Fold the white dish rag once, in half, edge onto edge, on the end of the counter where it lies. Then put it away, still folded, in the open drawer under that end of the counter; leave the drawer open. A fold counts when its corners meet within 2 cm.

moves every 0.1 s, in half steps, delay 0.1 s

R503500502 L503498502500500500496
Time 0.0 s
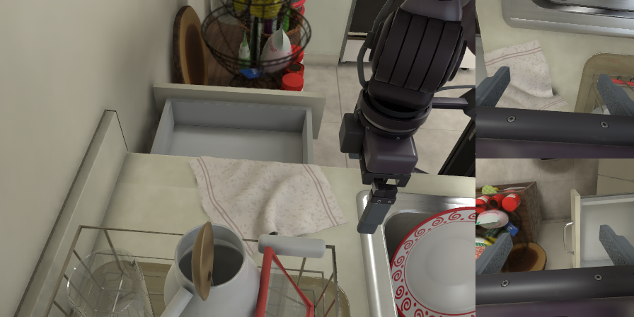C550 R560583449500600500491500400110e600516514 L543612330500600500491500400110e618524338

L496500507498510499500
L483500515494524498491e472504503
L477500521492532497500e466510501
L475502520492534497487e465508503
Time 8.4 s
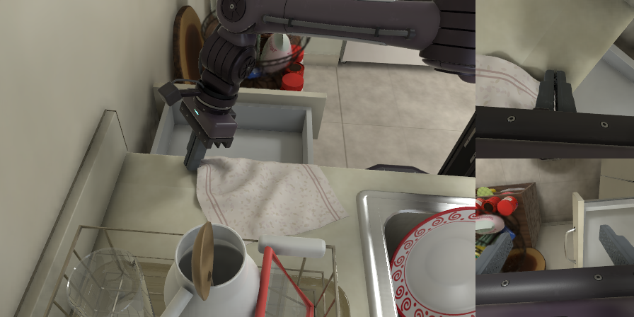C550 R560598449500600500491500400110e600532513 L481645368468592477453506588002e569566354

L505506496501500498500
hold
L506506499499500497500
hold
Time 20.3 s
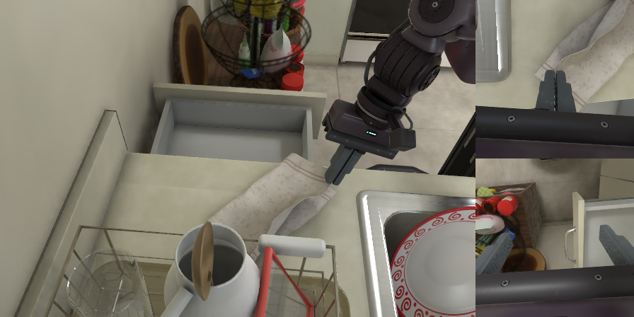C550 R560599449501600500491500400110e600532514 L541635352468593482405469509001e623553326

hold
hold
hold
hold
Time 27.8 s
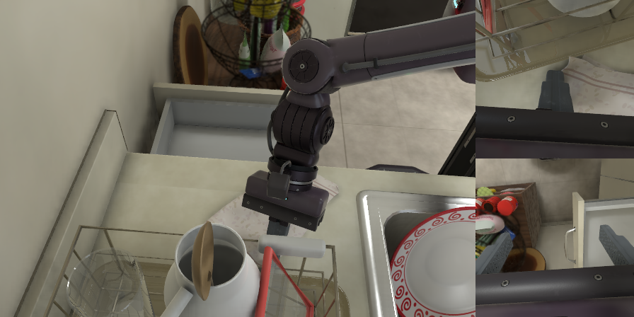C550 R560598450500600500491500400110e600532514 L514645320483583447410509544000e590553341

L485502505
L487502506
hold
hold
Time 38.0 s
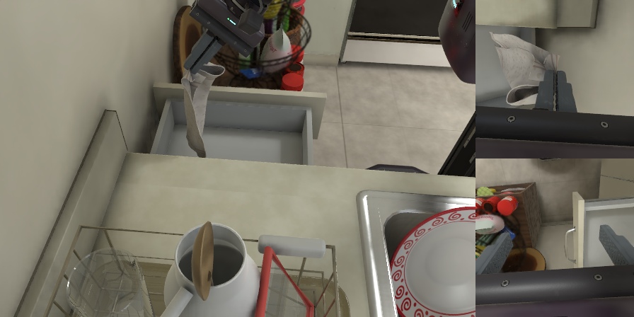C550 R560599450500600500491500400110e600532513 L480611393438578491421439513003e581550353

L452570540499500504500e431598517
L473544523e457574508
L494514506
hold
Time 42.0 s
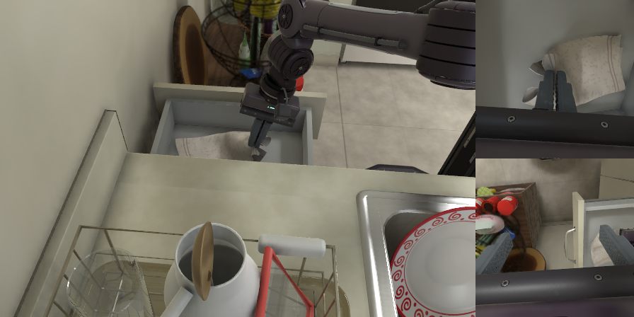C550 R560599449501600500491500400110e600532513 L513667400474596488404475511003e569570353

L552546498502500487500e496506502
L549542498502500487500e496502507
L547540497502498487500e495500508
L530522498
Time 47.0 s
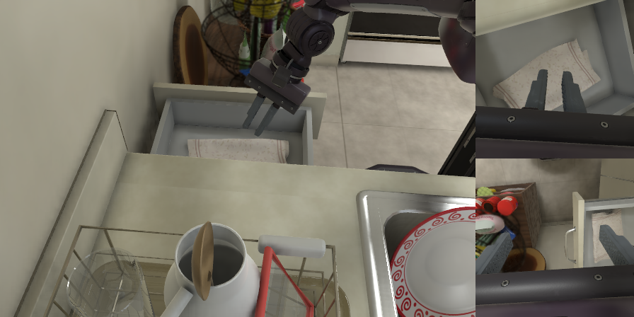C550 R560599449500600500491500400110e600532513 L508647393456587477419473551018e576555354

L459494490478526500496e481524507
L459494490478526500500e481526504
L459494490478526500495e482526502
L459494490478526500500e483526504
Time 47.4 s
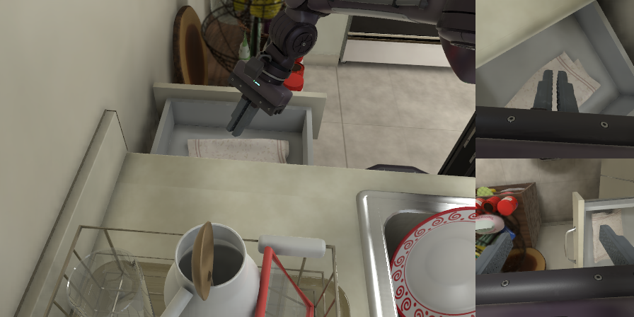C550 R560599449500600500491500400110e600532513 L499647391452583473431483570005e572560356

L462494492481526500500e488522504
L479496496488516500500e491516503
L496496499e495506504
L502496501499500502500
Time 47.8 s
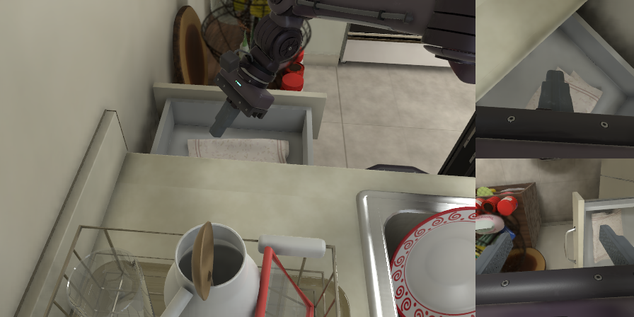C550 R560599449501600500491500400110e600532513 L491646389448580471444494582000e570564356

hold
hold
R502508501e498508499 L502506501e496510502
R502522501e498522499 L502520501e496524502
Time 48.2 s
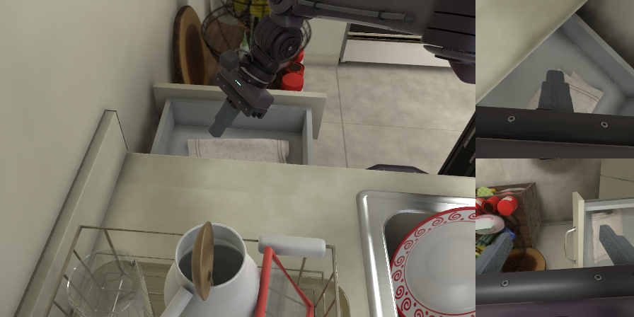C550 R560599450500600500491500400110e600532513 L491646389447580470444494582000e570564356

R503536502e497536498 L502536501e496538502
R503546502e494546501 L503546502e496546502
R502550501e491550503 L503550502e495548504
R503546502e494546501 L502544501e498544503
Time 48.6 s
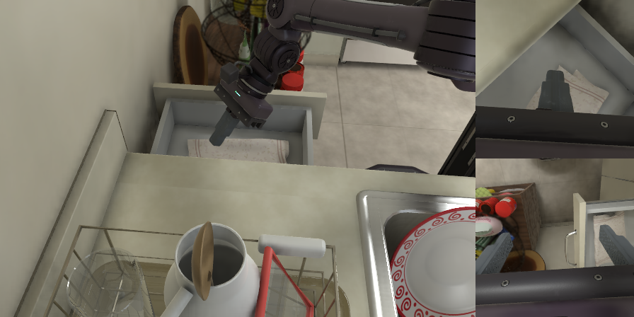C550 R560606449500600500491500400110e599539514 L491654389447580470444493582000e570571356

R503542502e497544501 L502540501e498542503
R503538502e499540497 L503536502e499542502
R503538502e499540497 L503536502e498542503
R503538502e498542499 L502538501e498544503
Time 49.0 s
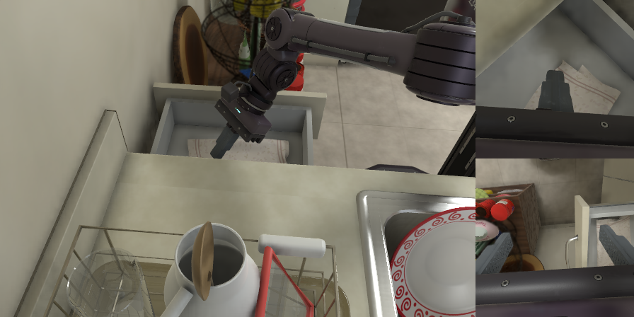C550 R560616449501600500491500400110e599549514 L491664389447580470444493582000e569580356

R502540501e498542499 L502540501e498544503
R502536501e501540496 L502534501e499542502
R503524502e506534494 L502522501e502536501
R503508502 L502508501
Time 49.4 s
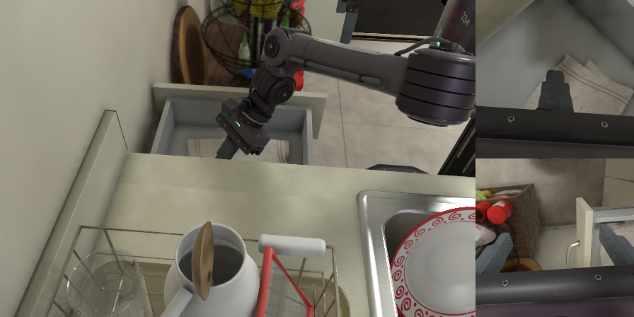C550 R560625449501600500491500400110e599557514 L491672389447580470444494582000e570589356

hold
hold
L503500502
hold
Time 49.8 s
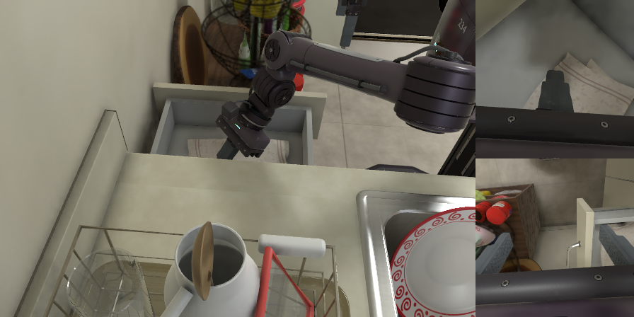C550 R560626449500600500491500400110e600559513 L491673389447580470444493582000e570591356

L502502501
L499524497
L497544493502500501500
L498542496
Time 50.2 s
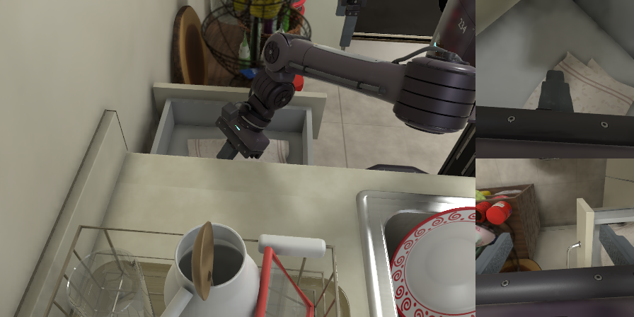C550 R560626450500600500491500400110e600559513 L490676389447580470444493582000e569592356

L499526502
L500512512506502502500
L496504521513504502500
L493504526517506499500
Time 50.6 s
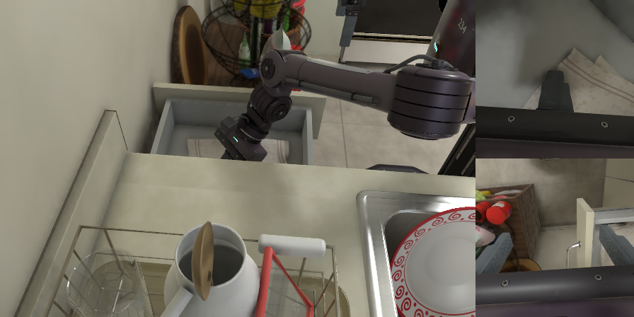C550 R560626450500600500491500400110e600559513 L490682389446580472444491582000e568595356

L493504526517506499500
L493504526517506499500
L493504526517506499500
L494504527517506499500
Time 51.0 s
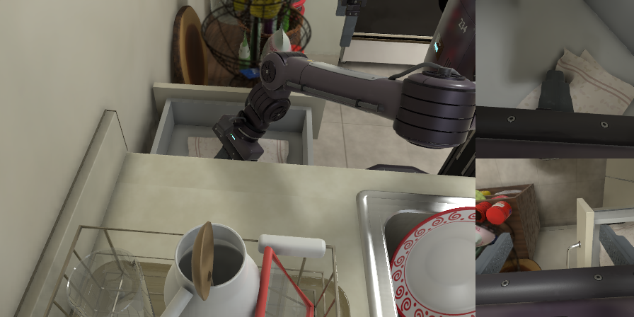C550 R560626449500600500491500400110e600559513 L487682394445582484447481583000e570596353

L494504527517506499500
L494504527517506499500
L494504527517506499500
L493506526517506499500
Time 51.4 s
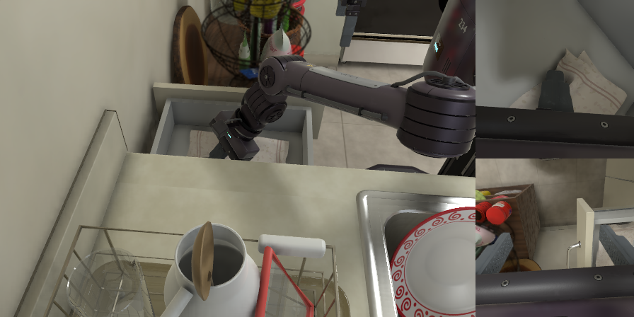C550 R560626449500600500491500400110e600559513 L486682399445583497450471582000e571597350

L494506524516504498500e499502502
L496506517
L501506510504502498500
hold
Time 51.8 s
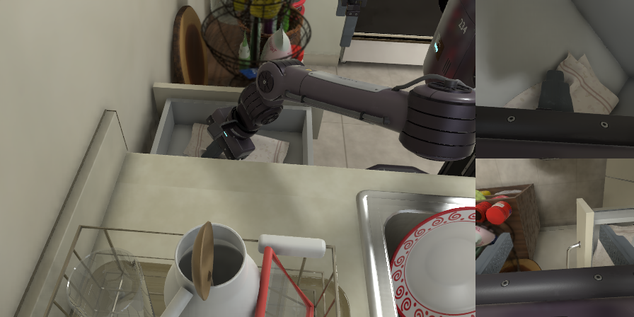C550 R560626449500600500491500400110e600560513 L484682404445583506452463580000e571597350

hold
L501486498
L497468498502502501500
L484460502511502512500
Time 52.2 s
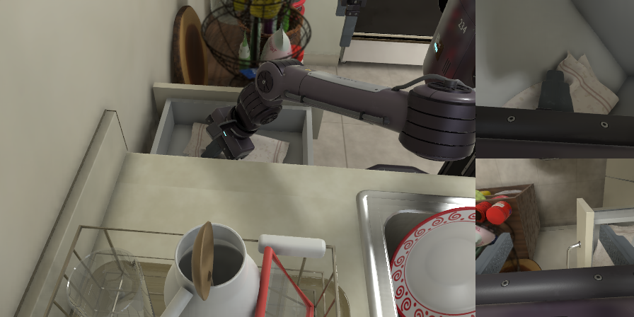C550 R560626449501600500491500400110e600560513 L484681404446584507453463580000e571597349

L482468505519504519500e521498471
L488482504515504514500e514496483
hold
hold
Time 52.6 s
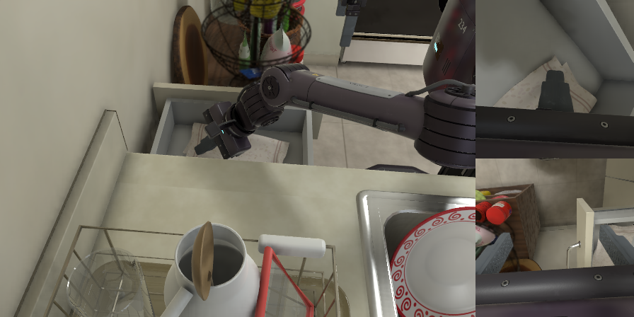C550 R560626449500600500491500400110e600559513 L480675404438577516459451576000e575596345

hold
hold
L500500500493512503500
L494502501486524507500
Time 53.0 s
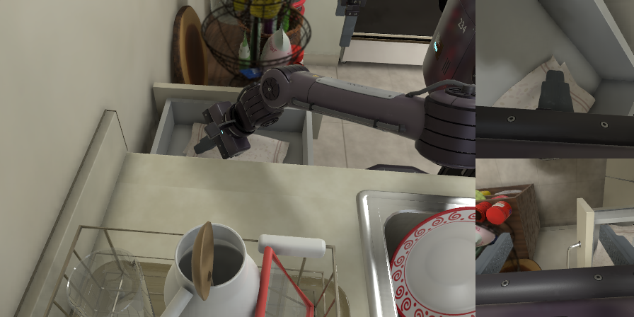C550 R560626450501600500491500400110e600559514 L480675405438577517459450576000e575596344

L492504502483528508500
L494504501481528507500
L494502501481528507500
L494502501483530508500
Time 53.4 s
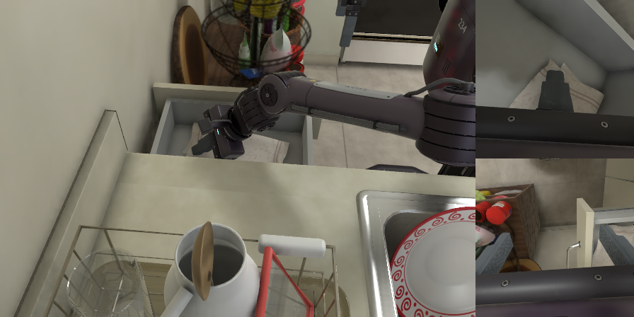C550 R560626449501600500491500400110e600559513 L478676404438576520477459588000e575595345

L493504500483530508500
L494506501483528508500
L494508501486522507500
L496510502490518505500
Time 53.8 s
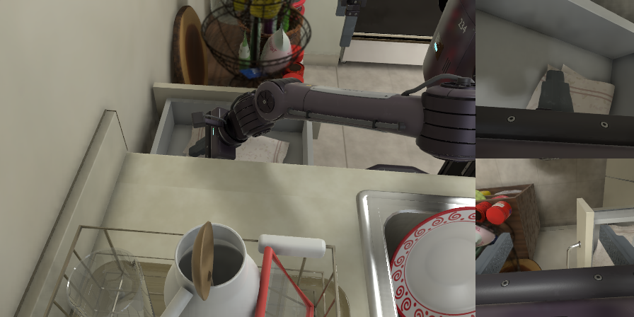C550 R560626449500600500491500400110e600559513 L477677404439575523500470596000e575594346

L500518500493510503500
L502522501497504501500
L500514507
L497504515
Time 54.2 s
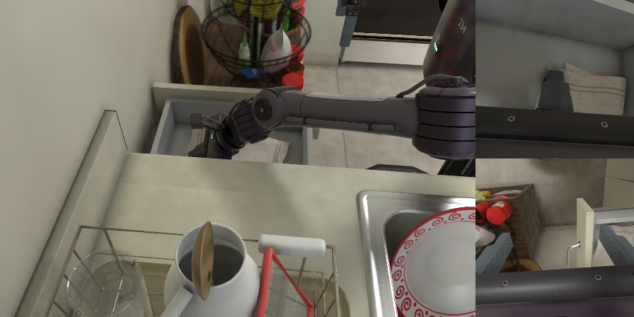C550 R560626449500600500491500400110e600559514 L476681404439575525509476597000e573595347

L500502519
L499502521
L497502519
L498502518
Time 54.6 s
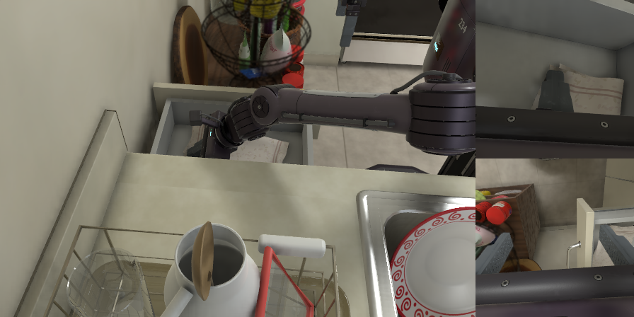C550 R560626450500600500491500400110e600559513 L475682408439575525509476597000e572595350

hold
L502502504
hold
hold
L504502505
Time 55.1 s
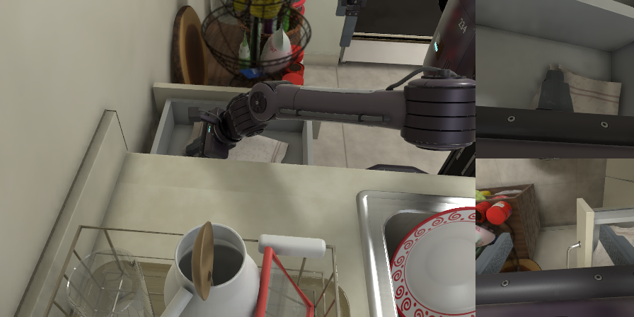C550 R560626449500600500491500400110e600559513 L474682410439575525509476597000e571595351

L503502509
L505502510
L505502510e494508506
L505502508493500500500e491504513
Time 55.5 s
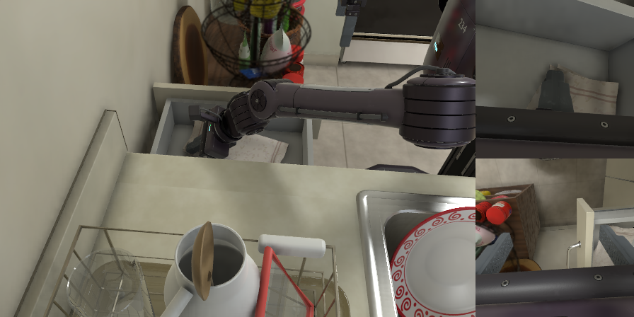C550 R560626450500600500491500400110e600559513 L475682411439575525509476597000e570595352

L502502504483500501500e486498525
L502504504480500501500e485500526
L503502502483498501500e486510517
L504502501488498500500
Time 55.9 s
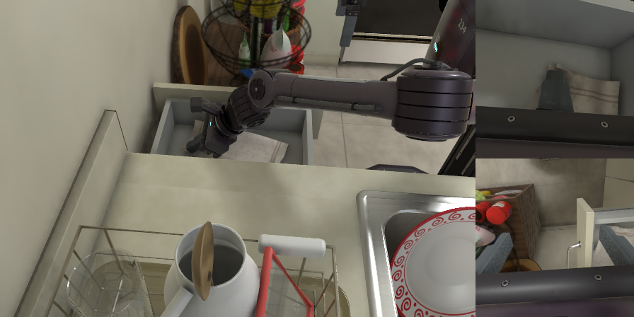C550 R560626450500600500491500400110e600560513 L475682412438577516510487599000e569595355

hold
hold
L504502491
L504502479
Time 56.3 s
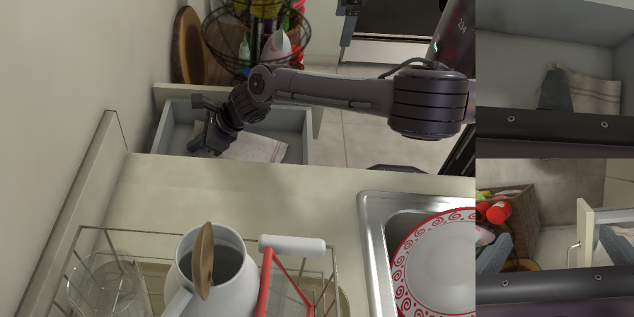C550 R560626450500600500491500400110e600559513 L475682412438577514509490599000e568595356

L505502474
L503502473498500499500
L503502473e505510484
L503502473
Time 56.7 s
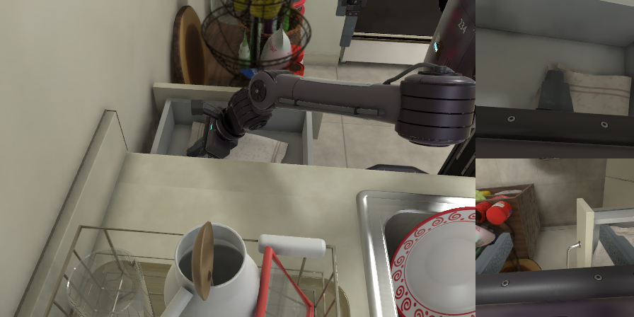C550 R560626449500600500491500400110e600560513 L475682407438577513510491599000e570595353

L505502474
L505502474
L504502483
hold
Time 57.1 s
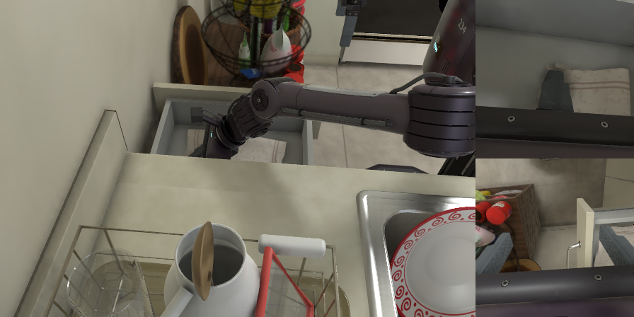C550 R560626449500600500491500400110e600560513 L475682402438577513510491599000e572596349

hold
hold
L503502507497500501515
L504502512497500501530
L505500518
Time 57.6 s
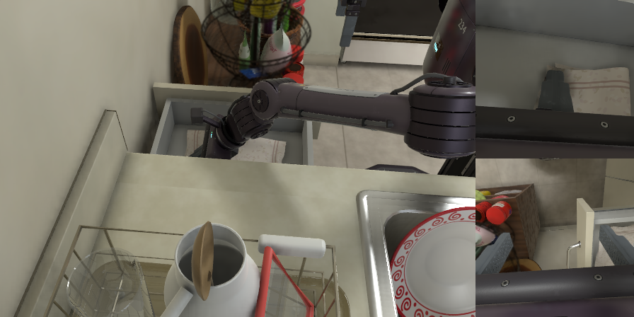C550 R560626449500600500491500400110e600560513 L475682401438577513510491599000e572596349

L506500520498500499540
L505500522496500499540
L504502519496500499540
L504502517498498499527
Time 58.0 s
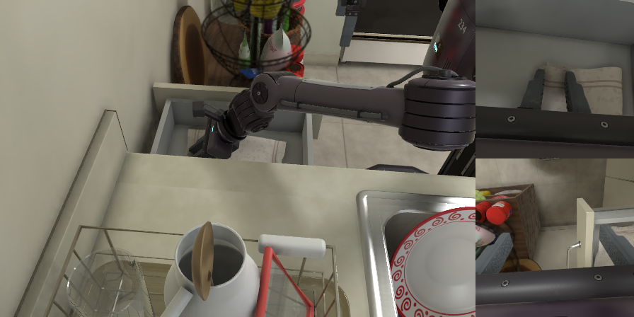C550 R560626450500600500491500400110e600560513 L476681405438577512510493599032e570595352

L505502515498498499528
L505502515
R502500501 L505504515498500499500
L504504512e491512506
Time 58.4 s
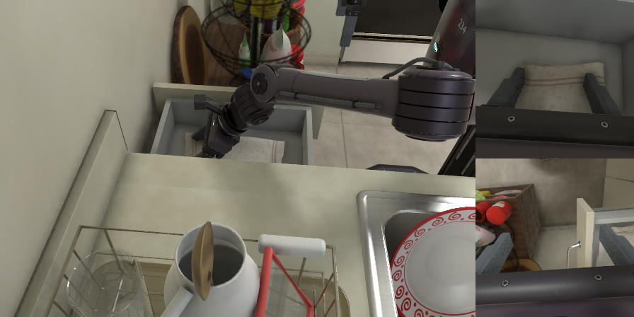C550 R560626450500600500491500400110e600560513 L476681409437577510509495599074e569595355

L504500505
L507482500
L511464498
L518452498
